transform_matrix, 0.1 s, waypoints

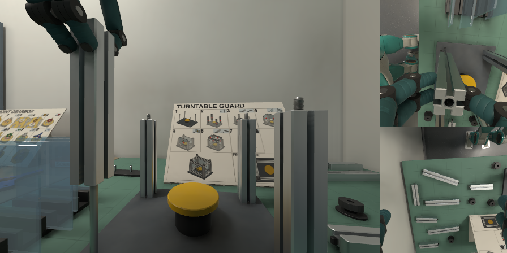R 305 -433 429, 0 0 -100, 0 100 0, 126, tips 0 -75 146, 12 74 147, -12 74 147. L 321 133 262, 1 -2 -100, 100 3 1, 16, tips 0 18 144, 12 -15 145, -12 -16 145. Base. Head 6 0. Camera 190 9 172, 100 10 0, 10 -100 0
right matrix: -1.000 0.000 0.000 0.305 0.000 1.000 0.001 -0.433 0.000 0.001 -1.000 0.429; gripper: 0.126; thumb: 0.000 -0.075 0.146; index: 0.012 0.074 0.147; middle: -0.012 0.074 0.147
left matrix: -0.031 0.999 0.010 0.321 0.999 0.031 -0.022 0.133 -0.023 0.009 -1.000 0.262; gripper: 0.016; thumb: 0.000 0.018 0.144; index: 0.012 -0.015 0.145; middle: -0.012 -0.016 0.145
base: 0.000 0.000 0.000
head: 0.097 0.002

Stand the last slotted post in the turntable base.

right matrix: -1.000 0.000 0.001 0.305 0.000 1.000 0.000 -0.433 -0.001 0.000 -1.000 0.429
left matrix: -0.031 0.999 0.007 0.319 0.999 0.031 -0.024 0.134 -0.024 0.006 -1.000 0.252; gripper: 0.002; thumb: 0.000 -0.005 0.134; index: 0.012 0.001 0.138; middle: -0.012 0.001 0.138
base: 0.000 0.000 -0.001
head: 0.085 0.005
